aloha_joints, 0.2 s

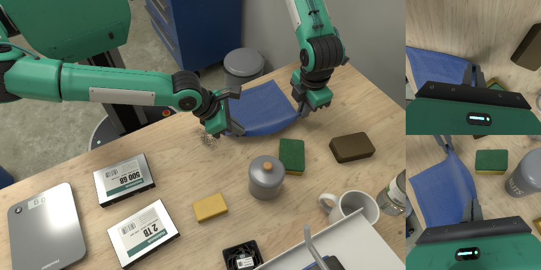R joints 104 -9 -114 69 -72 35 7, 640 273 965, 24 54 -81, 92 -39 1, 3. L joints -59 134 36 77 119 -68 -79, 665 465 949, 0 1 -100, 100 -7 0, 8. Torso joints 600. Camera 1023 38 1614, -53 18 -83, 44 89 -9
[-1.032, 2.332, 0.632, 1.344, 2.071, -1.182, -1.384, 0.07, 1.811, -0.155, -1.992, 1.203, -1.262, 0.613, 0.131, 0.03, 0.600]

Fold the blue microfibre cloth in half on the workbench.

[-0.971, 2.308, 0.614, 1.397, 2.058, -1.210, -1.382, 0.06, 1.756, -0.122, -1.891, 1.186, -1.198, 0.696, -0.131, 0.01, 0.601]
